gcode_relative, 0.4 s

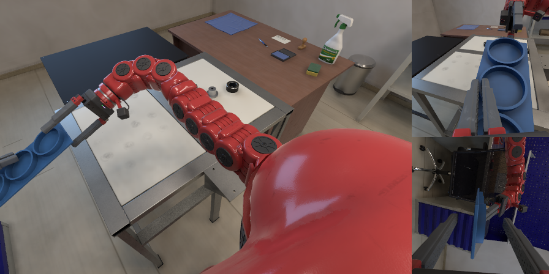R 646 38 258, -9 94 -31, -6 31 95, 80. L 685 170 228, 32 -89 -33, -93 -36 5, 5. Camera 145 -47 666, 50 -40 -77, -62 -78 0

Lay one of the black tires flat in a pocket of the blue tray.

T1 G91 G1 X1.5 Y-11.7 Z4.3
T2 G91 G1 X0.0 Y0.0 Z0.0 A0.0 B0.0 C0.0 S0.1
